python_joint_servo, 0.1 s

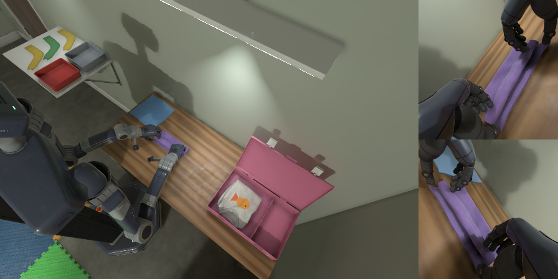R joints 95 26 -110 100 30 -43 -15, 468 -183 34, 20 0 -98, 86 47 18, 31, tips 15 24 124, 21 69 126, 4 70 126, -12 70 121, -28 72 109. L joints -51 4 21 93 -8 -50 1, 468 -5 34, 20 0 -98, -87 47 -18, 31, tips 15 -24 125, 21 -69 126, 4 -70 126, -12 -70 121, -28 -72 109. Torso joints 603. Base. Camera 118 -602 1161, 43 25 -87, 59 -81 6
right.servo_j([1.659, 0.457, -1.920, 1.748, 0.528, -0.751, -0.262])
right.gripper.move(0.031)
right.move_thumb(0.015, 0.024, 0.124)
right.move_index(0.021, 0.069, 0.126)
right.move_middle(0.004, 0.070, 0.126)
right.move_ring(-0.012, 0.070, 0.121)
right.move_little(-0.028, 0.072, 0.109)
left.servo_j([-0.883, 0.065, 0.374, 1.631, -0.140, -0.868, 0.025])
left.gripper.move(0.031)
left.move_thumb(0.015, -0.024, 0.125)
left.move_index(0.021, -0.069, 0.126)
left.move_middle(0.004, -0.070, 0.126)
left.move_ring(-0.012, -0.070, 0.121)
left.move_little(-0.028, -0.072, 0.109)
torso.move(0.603)
base.move(0.000, 0.000, 0.000)

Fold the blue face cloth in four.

right.servo_j([1.647, 0.520, -1.942, 1.812, 0.529, -0.820, -0.168])
right.move_index(0.021, 0.070, 0.126)
left.servo_j([-0.891, 0.054, 0.367, 1.693, -0.117, -0.967, 0.034])
left.move_index(0.021, -0.070, 0.126)
